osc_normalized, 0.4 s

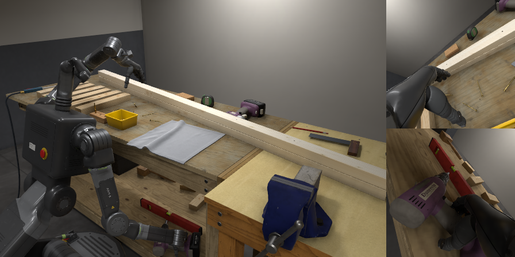R 375 -370 308, 10 7 -99, 78 61 13, 71, tips 15 1 124, 21 87 125, 4 86 125, -12 87 122, -28 89 109. L 506 10 1072, 0 0 -100, -100 0 0, 96, tips 15 12 123, 21 -106 124, 4 -106 125, -13 -107 122, -28 -104 102. Camera -490 -1189 1483, 71 58 -40, 63 -78 -1

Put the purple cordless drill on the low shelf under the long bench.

[0.001, 0.000, 0.010, 0.000, 0.000, 0.001, -0.33, 0.008, 0.045, 0.004, 0.000, 0.000, 0.000, 0.000, 0.000, 0.000, 0.000, 0.000, 0.000, 0.000, 0.000, 0.000, 0.000, 0.001, 0.000, 0.000, 0.000, 0.001, -1.00, 0.000, 0.000, 0.000, 0.000, 0.000, 0.000, 0.000, 0.000, 0.000, 0.000, 0.000, 0.000, 0.000, 0.000, 0.000]
